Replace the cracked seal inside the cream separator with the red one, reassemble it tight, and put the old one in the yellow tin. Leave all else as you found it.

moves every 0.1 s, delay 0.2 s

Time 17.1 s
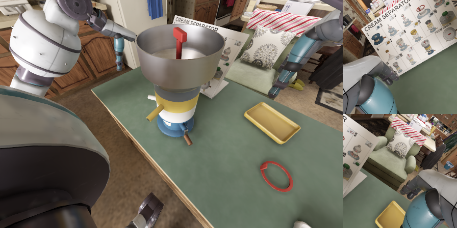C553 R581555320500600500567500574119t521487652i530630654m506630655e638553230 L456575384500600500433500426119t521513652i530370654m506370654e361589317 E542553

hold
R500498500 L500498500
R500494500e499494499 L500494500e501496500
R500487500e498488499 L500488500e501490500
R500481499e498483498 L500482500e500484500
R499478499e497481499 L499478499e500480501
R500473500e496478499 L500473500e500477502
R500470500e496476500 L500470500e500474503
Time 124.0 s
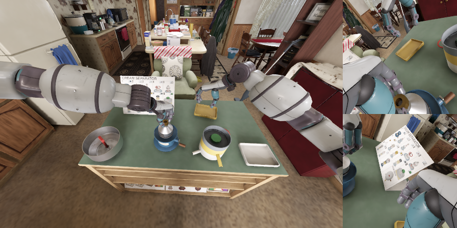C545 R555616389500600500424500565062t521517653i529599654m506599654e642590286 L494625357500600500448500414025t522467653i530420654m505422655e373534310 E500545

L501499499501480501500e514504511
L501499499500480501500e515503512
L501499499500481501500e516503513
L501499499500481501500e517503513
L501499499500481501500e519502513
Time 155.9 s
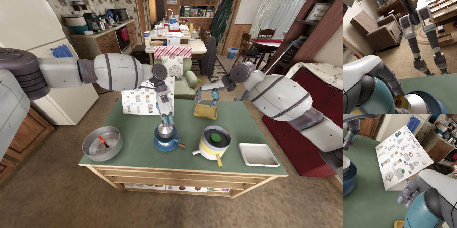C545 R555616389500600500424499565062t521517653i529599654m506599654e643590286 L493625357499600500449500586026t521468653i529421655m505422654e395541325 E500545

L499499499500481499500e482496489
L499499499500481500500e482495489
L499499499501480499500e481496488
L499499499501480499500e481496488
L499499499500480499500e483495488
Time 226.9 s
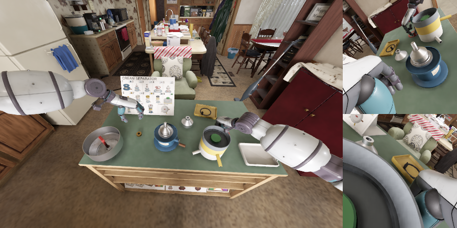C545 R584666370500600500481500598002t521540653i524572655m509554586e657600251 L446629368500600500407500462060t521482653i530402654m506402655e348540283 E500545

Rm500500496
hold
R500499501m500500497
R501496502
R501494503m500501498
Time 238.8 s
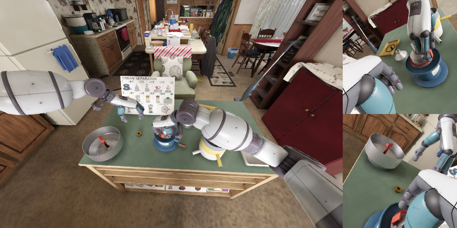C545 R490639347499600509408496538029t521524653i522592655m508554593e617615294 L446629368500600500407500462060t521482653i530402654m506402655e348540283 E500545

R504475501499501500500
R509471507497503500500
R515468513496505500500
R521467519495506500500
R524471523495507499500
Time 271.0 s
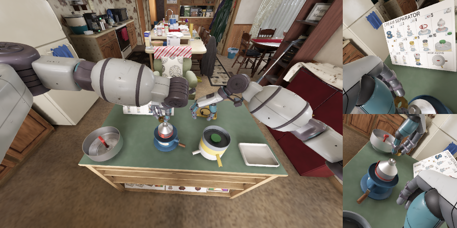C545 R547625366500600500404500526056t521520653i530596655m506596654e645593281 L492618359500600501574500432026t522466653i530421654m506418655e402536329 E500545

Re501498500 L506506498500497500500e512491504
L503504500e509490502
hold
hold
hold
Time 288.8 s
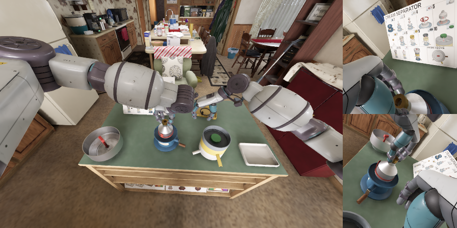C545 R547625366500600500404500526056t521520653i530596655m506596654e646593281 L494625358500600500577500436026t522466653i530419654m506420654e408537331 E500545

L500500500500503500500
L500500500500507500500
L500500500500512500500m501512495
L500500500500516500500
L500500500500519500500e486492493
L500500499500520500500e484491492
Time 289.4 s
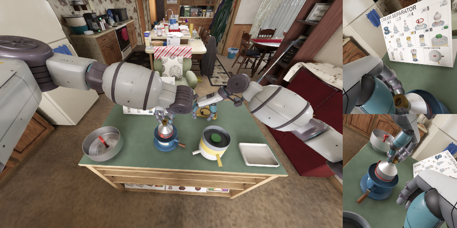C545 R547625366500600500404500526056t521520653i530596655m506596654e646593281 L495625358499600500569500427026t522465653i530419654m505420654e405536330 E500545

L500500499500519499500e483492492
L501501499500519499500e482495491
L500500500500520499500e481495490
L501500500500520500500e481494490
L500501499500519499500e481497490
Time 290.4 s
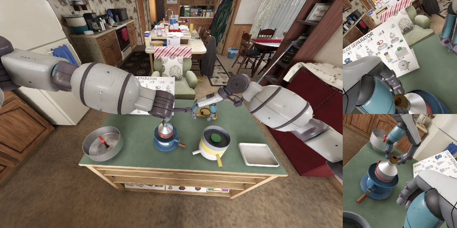C545 R547625367500600500404500526056t521520653i530596655m506596654e646593281 L495625358499600501508501400025t522465653i530419654m505420654e388531321 E500545

L500500499500519499500
L500501499500519499500
L500500499500520499500
L500500500499520500500e487494490
L500501500500519500500e490492491
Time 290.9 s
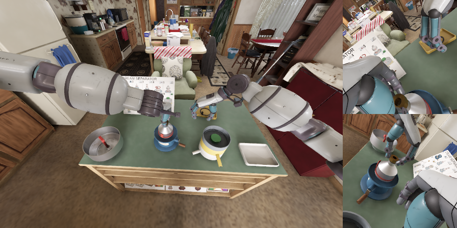C545 R547625367500600500404500526056t521520653i530596655m506596654e646593281 L495625358500600501474501403025t521465653i530419654m505420654e380529315 E500545

L501500500500519499500e491492491
L500500500500519499500
L500501500499520499500
L500501500499520500500
L500501500499519500500
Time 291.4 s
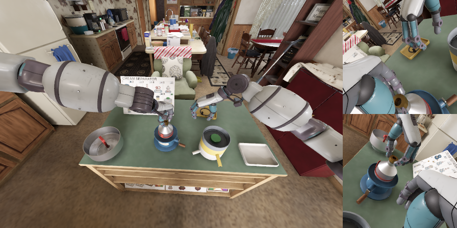C545 R547626367500600500404500526056t521520653i530596655m506596654e646593281 L495626358500600501443501418025t521465653i530419654m505420654e376526311 E500545

L500501500500519500500
L500501499500519500500e499494498
L500501499499520500500e499500499
L500501500499520500500e496506499
L500501500499519499500e498509500
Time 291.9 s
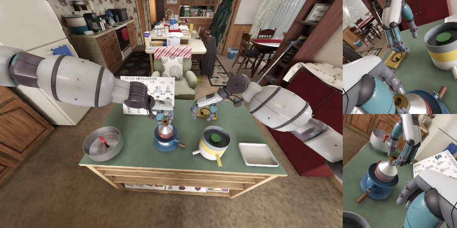C545 R547625367500600500404500526056t521520653i530596655m506596654e646593281 L494625357499600501419500441025t521465653i530419654m505420654e375521310 E500545

L500502500499519499500e494518500
L499501500500519500500e495520500
L500501499500520500500
L500501500500520500500
L501502500499520500500
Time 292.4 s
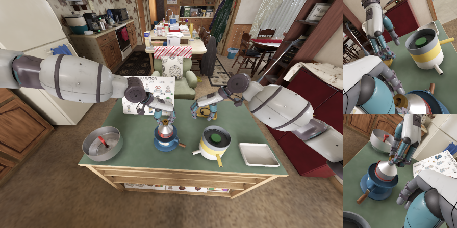C545 R547625366500600500403500526056t521520653i530596655m506596654e646592281 L494625357500600501404500471025t521465653i530419654m505420654e373528309 E500545

L500501499499520500500
L501501499499520500500e505517506
L501501499500520500500
L501501500500520500500
L500502499499520500500
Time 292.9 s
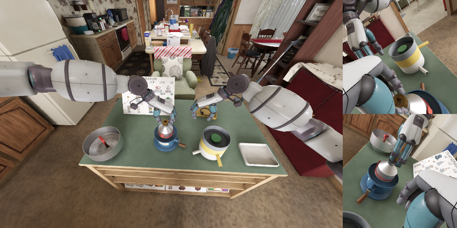C545 R547625367500600500404500526056t521520653i530596655m506596654e646593281 L494625357501600500400501505025t521465653i530419654m505420654e374538312 E500545

L500502499499520501500
L500502499500520501500e513508510
L500502499500520501500e514505511
L500502499499520501500e514505511
L500502499499519501500e515507511
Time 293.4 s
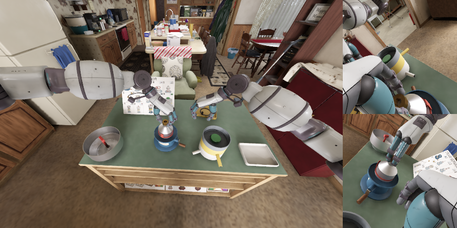C545 R547625367500600500404500526056t521520653i530596655m506596654e646593281 L494626358501600501408501539025t521465653i530419654m505420654e379544316 E500545

L500501499500520501500e516506511
L500501499500520501500e517504511
L501501499499520501500e518503512
L501501499499520501500e519502511
L501501499500520501500e519502511
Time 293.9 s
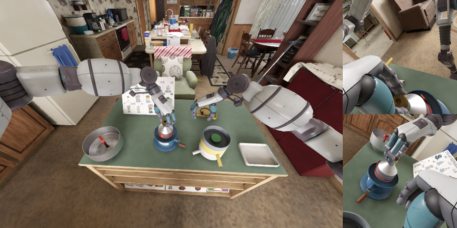C545 R547625366500600500403500526056t521520653i530596655m506596654e646593281 L494625357501600501426500567025t521465653i530419654m505420654e386546321 E500545

L500501499500520501500e519501510
L500502498500520501500e519502511
L500501499500520501500e519501510
L500502499500520501500e519500510
L500501499500520502500
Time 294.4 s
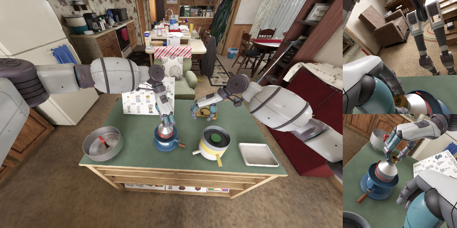C545 R547625367500600500404500526056t521520653i530596655m506596654e646593281 L494625358501600500452500588025t522466653i530419654m505420654e395547326 E500545

L500501499500520502500
L500502499500520501500
L500502499499520501500e518498508
L500501499500520501500e520491508
L500501499500520502500e520488508
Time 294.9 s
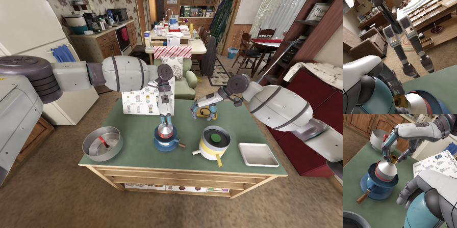C545 R547625366500600500404500526056t521520653i530596655m506596654e646593281 L494625358502600500485500599025t522466653i530419654m505421654e403546329 E500545

L500501499500520502500e518492507
L500501499500520502500e517496506
L500501499500520501500e515497505
L500501499500517501500
L499500500500513501500i499522492m502512495
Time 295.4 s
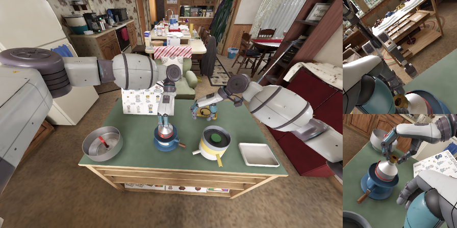C545 R547625366500600500404500526056t521520653i530596655m506596654e646593281 L494625358501600500518500598025t522466653i530419654m505421654e411542332 E500545

L499500500501508501500
hold
L499500500500501501500
hold
hold
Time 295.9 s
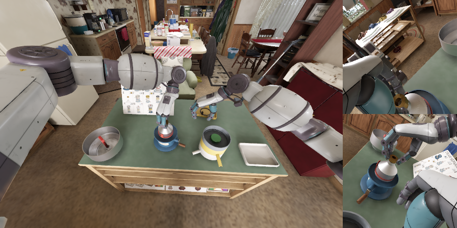C545 R547625366500600500404500526056t521520653i530596655m506596654e646593281 L494625358501600500534500594025t522466653i531420654m506420654e413542333 E500545

Lt502477493i499515495m501508497
Lt500494499i500504499m500502499
Lt500501500i500499500m500499500
hold
Li500499500m500499500
Lt500500499i500499500m500499500
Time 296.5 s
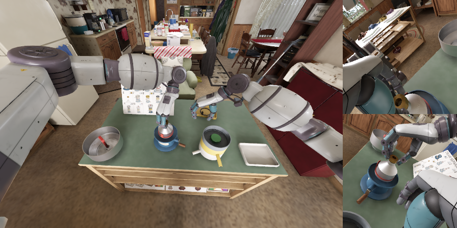C545 R547625366500600500404500526056t521520653i530596655m506596654e646593281 L493625358500600500534500594030t522469653i531418654m506419654e414542333 E500545

Lt500502500i500496500m500496500
Lt500506500i499492500m500491500
Lt500510500i499489500m500489500
Lt500512500i499489500m500489500
Lt500507500
Li500497500
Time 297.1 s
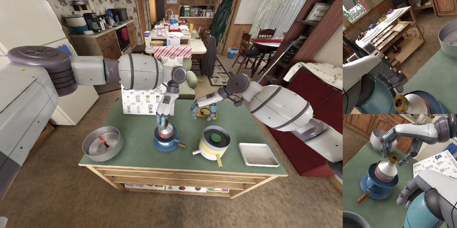C545 R547625366500600500404500526056t521520653i530596655m506596654e646593281 L493625358500600500534500594051t522478653i530407654m506407654e414542333 E500545

Lt500499500
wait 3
L500501500500494500500
L500501500500488500500
L499501499500482500500e488501496
L499500499500477500500e484501494
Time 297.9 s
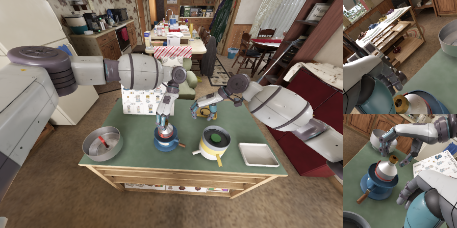C545 R547625366500600500404500526056t521520653i530596655m506596654e646593281 L493625358500600500529500596056t522480653i530404654m506404654e412543333 E500545

L500500499500468500500e476502491
L501500499500459499500e467504487
L500501499500454499500e460504483
L499499499500452499500e456502479
L499499499500452499500e456499477
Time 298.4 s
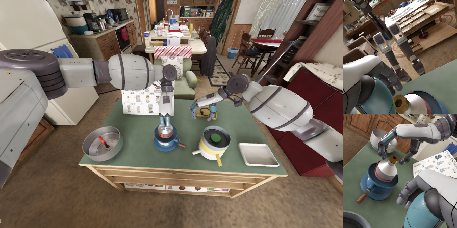C545 R547625366500600500404500526056t521520653i530596655m506596654e646593281 L494626357499600500477500597056t522480653i530404654m506404654e400544328 E500545

L500500499500452498500e457496476
L501500499500453498500e459493475
L501500499500453498500e462489475
L501499500501454498500e468482476
L501500499501456498500e475475479
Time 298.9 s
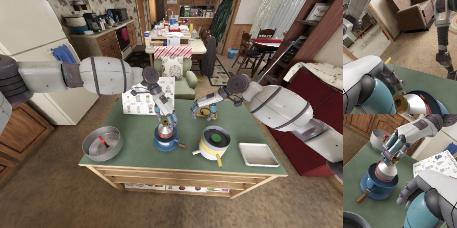C545 R547625366500600500404500526056t521520653i530596655m506596654e646593281 L494625357499600499413499550056t522480653i530404654m506404654e381540317 E500545

L501498499501463498500e485470484
L501500499501469499500
L501499501501473499500
L501501500501475500500
L500500500501476500500e506474498
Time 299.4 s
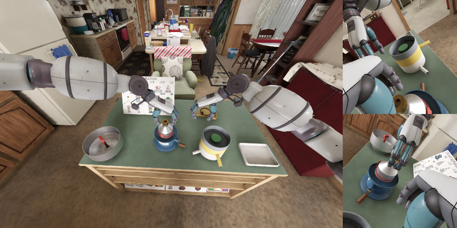C545 R547625367500600500404500526056t521520653i530596655m506596654e646593281 L495626358499600500401499486056t522480653i530404654m506404654e375526311 E500545

L501499499500478500500e498493497
L500501499500478499500e490517496
L500499500501478500500e485531495
L500500501501473500500e485540496
L500501501501468500500
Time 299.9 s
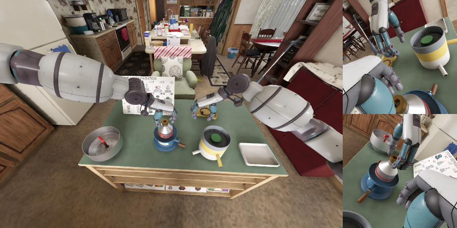C545 R547624366500600500404500526056t521520653i530596655m506596654e646593281 L495625357500600499415500448056t522480653i530404654m506404654e373524309 E500545

L500501501501462500500
L501500501501457501500e513521513
L501500501501454501500e524516521
L501499501501453501500e533511526
L500502500500453501500e539512529
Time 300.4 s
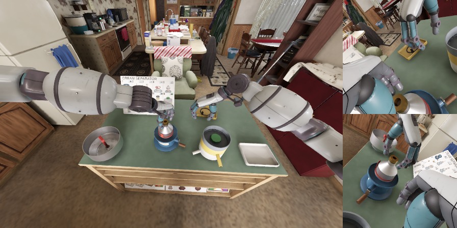C545 R547625367500600500404500526056t521520653i530596655m506596654e646593281 L495626358501600499461500408056t522480653i530404654m506404654e376539313 E500545

L500500501500453502500e545509529
L500501501500453502500e550502529
L500500501500453502500e550503527
L500501500500456503500e546503523
L500501499499464503500e540492518
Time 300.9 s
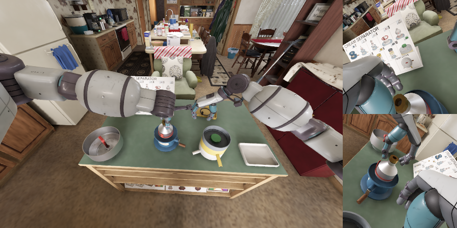C545 R547625367500600500404500526056t521520653i530596655m506596654e646593281 L495625359502600500540499409056t522480653i530404654m506404654e395542326 E500545

L501499500499476502500e532480512
L500501499499488502500e519485507
hold
hold
hold
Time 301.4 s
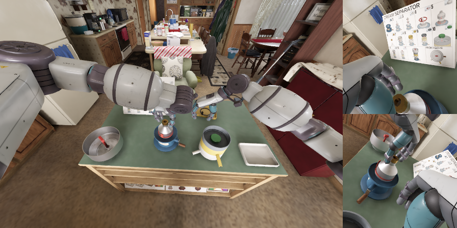C545 R547625366500600500403500526056t521520653i530596655m506596654e645593281 L495625359500600501577500436056t522480653i530404654m506404654e407538331 E500545

Lt500499500i500501500m500501500
Lt500495500i500504500m500504500
Li500505500m500505500
Lt499495500m500505500
Lt499496500i500504500m500505500
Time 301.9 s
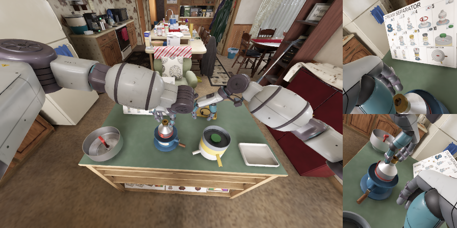C545 R547625366500600500404500526056t521520653i530596655m506596654e646593281 L495625359500600500576500436049t522477653i530407654m506407654e407538331 E500545

Lt500496500i500504500m500505500
Lt500496500i500504500m500505500
Lt500496500i500504500m500505500
Lt500496500i500504500m500505500
Lt500495500i500504500m500505500
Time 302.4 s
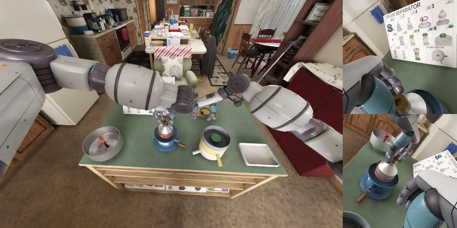C545 R547625366500600500404500526056t521520653i530596655m506596654e646593281 L495625359500600500576500435037t521471653i530413654m506415654e407538331 E500545

Lt500495500i500504500m500505500
Lt500495500i500504500m500501500
Lt500501500i500504500m500499500
Lt501489497i500506498m500504498
Lt502476493i500513496m500509497
Lt502473492i499515496m500510497
Li499515496
Lm501509497
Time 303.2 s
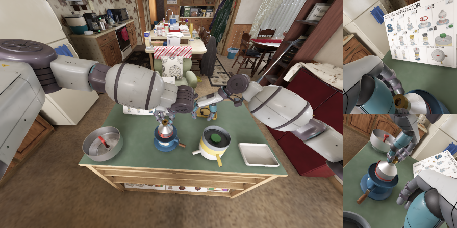C545 R547625366500600500404500526056t521520653i530596655m506596654e646593281 L495626359500600500576500435027t522466653i530418654m506419654e408538331 E500545

hold
L500500500500501500500
L500500500500505500500
L500499500500509500500
L500499500500514500500
L500500500500518500500
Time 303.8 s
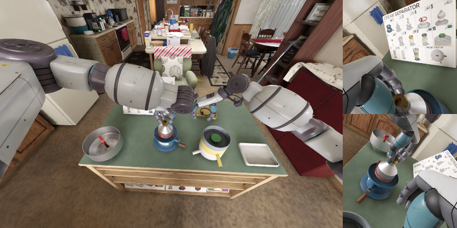C545 R547625366500600500404500526056t521520653i530596655m506596654e646593281 L495625359499600500574501432026t522466653i530418654m506419654e406537330 E500545

L500500500500520499500t502473492i500516495m501510497e484491492
L500499499500520499500e483490492
L501499500500519499500e483492492
L501500500500519500500t502473491m500510496e482495491
L501499500500520499500e482495490
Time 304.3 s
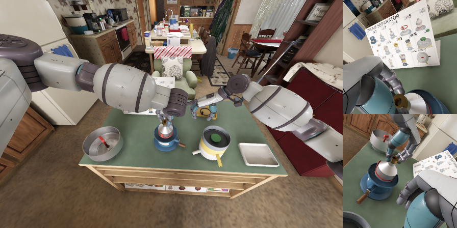C545 R547624366500600500404500526056t521520653i530596655m506596654e646593281 L495625358499600500549501413026t522465653i531419654m506419655e399534327 E500545

L500500499500520499500t501475492i499514495e481495489
L500501499500519499500t502474491i499516495m501510496e480497489
L500499500500519499500t502470490i499518494m501511496
L500500499500520499500t502467488i499520493m501512495
L500500499500520499500t502472491i499517495m501510496
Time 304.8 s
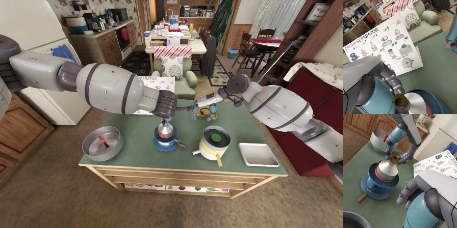C545 R547625367500600500404500526056t521520653i530596655m506596654e646593281 L495626358499600501518501402026t522465653i530419654m505420654e391532322 E500545

L500500499500520500500t501474491i499516495e482496489
L500500500500519500500t501476493i499515496m501509497e483495489
L500500499500519499500e483496488
L500500500499519499500t501472491i500517495m501510496
L500500499499520499500t501476492i500515495m501509496
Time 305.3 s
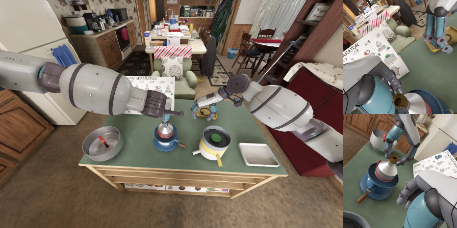C545 R547625366500600500403500526056t521520653i530596655m506596654e646593281 L495625358499600501483501401026t522465653i530418654m505420655e382530317 E500545

L500500500500520499500t501474492i499516495m501510496
L500500500500519499500t501476493i499514496m501509497e489494490
L500500500500519499500e492491492
L500500500499519500500t501475492i500515495
L500501499499520500500t501474491i499516495m501510496
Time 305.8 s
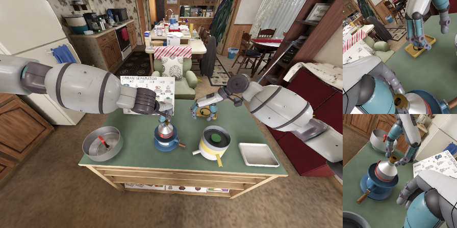C545 R547625367500600500404500526056t521520653i530596655m506596654e646593281 L495626358500600501452500413026t522466653i530419654m505419654e376527312 E500545

L500500500499520500500t502470490i499518494m501511496
L500500500500519499500t501475492i499514495m501510496
L500500500500519500500t502474491i500515495e499492497
L500500499499519500500t502473491e499497498
L500500500499520500500t502475493i499514496e499501499
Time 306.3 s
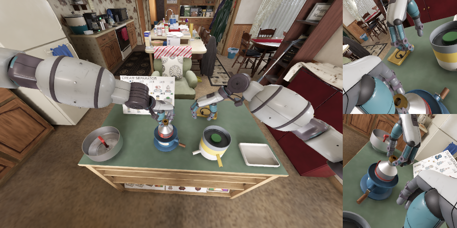C545 R547624366500600500404500526056t521520653i530596655m506596654e646592280 L495625357500600501425500434026t521466653i530419654m505419654e375521309 E500545

L500501499499520499500e499504500
L500500500500519500500t502472491i499516495
L500500500500519500500t502468489i500519494m501511496
L500500500500520500500t503465487i500521493m501513495
L500501500499520500500
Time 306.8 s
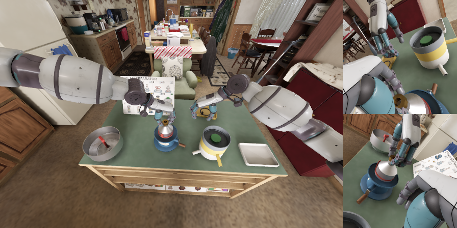C545 R547625367500600500403500526056t521520653i530596655m506596654e646593281 L494626357500600501407500462026t521466653i530419654m505420654e375523310 E500545

L500501500499520500500
L500501499499520500500e500522504
L501500499500520500500e502520505
L501500499500520500500e504519506
L501500499500520500500e506518506
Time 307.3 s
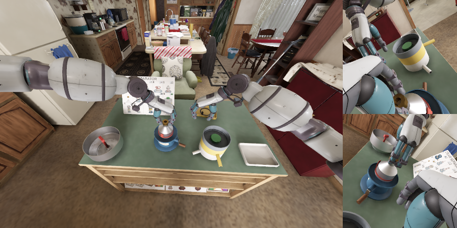C545 R547625366500600500404500526056t521520653i530596655m506596654e646593281 L494626357500600500400500496025t521465653i531420654m505420654e374533311 E500545

L500500499499520500500e508515508
L500500499499520500500e510513509
L501501499499520500500e511512510
L501500499500520501500
L501500499500520501500
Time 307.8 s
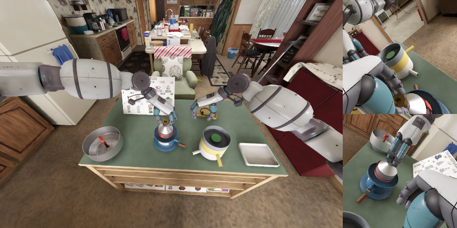C545 R547625366500600500403500526056t521520653i530596655m506596654e646593281 L494625357501600500403501526025t521465653i531420654m505420654e377539314 E500545

L500500499500520501500
L500501499499520501500
L500500499499519501500e517503511
L501500499500520501500e518501511
L501501499500520501500e518501511
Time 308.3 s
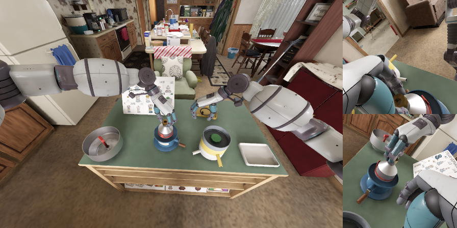C545 R547624366500600500404500526056t521520653i530596655m506596654e646593281 L494625357501600500420501560025t521465653i531420654m505420654e384544319 E500545

L500501499500520501500e518503511
L500501499499520501500e518503510
L500501499499520501500e519502510
L499501499500520501500e519501510
L499501499500520501500e518500510
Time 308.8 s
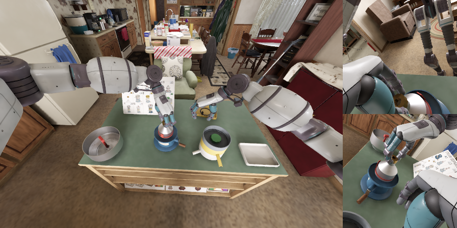C545 R547625366500600500404500526056t521520653i530596655m506596654e646593281 L494626357501600500444501583025t522465653i531420654m505420654e393545324 E500545

L500501499500520501500e519500509
L500501500500520501500e519500509
L500501500500520501500e519499508
L500501499500520502500e518500508
L500500499500520502500e519495508
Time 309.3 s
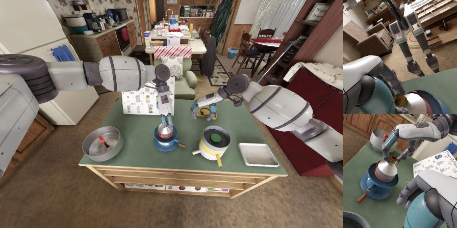C545 R547625367500600500404500526056t521520653i530596655m506596654e646593281 L493626358502600500475500597025t522465653i531419654m505420654e401545329 E500545

L500501499500520502500e520491508
L500501500500520501500e519490507
L500501500500520501500
L500501500500520501500
L500501499500518501500
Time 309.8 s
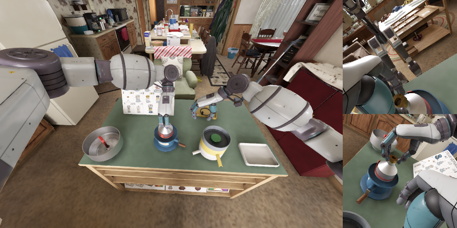C545 R547625367500600500404500526056t521520653i530596655m506596654e646593281 L494626358501600500509500600025t522465653i531419654m505420654e410542332 E500545

L500501499500515502500
L499501499500511502500e508496503
Le505496501
hold
hold
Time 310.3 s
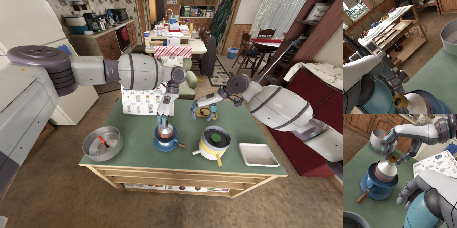C545 R547625366500600500404500526056t521520653i530596655m506596654e646593281 L494625358501600499534501594025t522465653i531419654m505420654e414541333 E500545

hold
Lt502470490i498518494m502511496
Lt501487497i499508498m501505498
Lt500501500i501500500m499500500
Li501499500m499499500
